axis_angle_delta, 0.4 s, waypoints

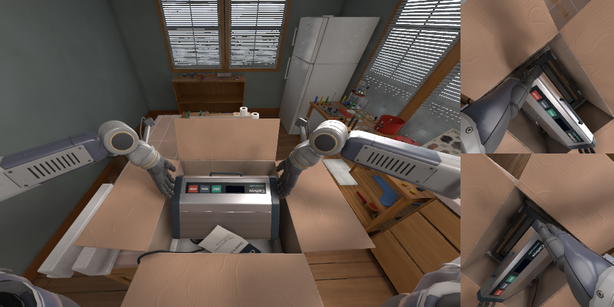R 460 -108 1269, 10 85 -52, 15 -53 -83, 32, tips 56 104 74, 28 146 93, 6 155 99, -17 146 96, -40 123 85. L 461 141 1269, 10 -85 -52, -15 -53 83, 33, tips 55 -104 74, 29 -147 92, 6 -157 97, -18 -145 97, -40 -122 86. Base. Head 0 41. Camera 120 1 1674, 75 0 -66, 0 -100 0

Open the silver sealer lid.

right position: -7.2 1.3 1.6; rotation: 0.95 0.27 0.19 3.9; gripper: 1.8; thumb: 0.1 0.0 0.0; index: -0.3 -1.3 1.3; middle: -0.4 -1.2 1.1; ring: 0.0 -0.8 0.8; little: -0.1 0.0 0.0
left position: -7.2 -1.6 1.6; rotation: -0.95 0.24 -0.18 4.5; gripper: 1.7; thumb: 0.0 0.0 0.0; index: -0.3 1.7 1.7; middle: -0.5 1.4 1.5; ring: 0.1 0.3 0.5; little: 0.0 0.1 0.0
base: 0.0 0.0 0.0
head: 0.0 -0.1
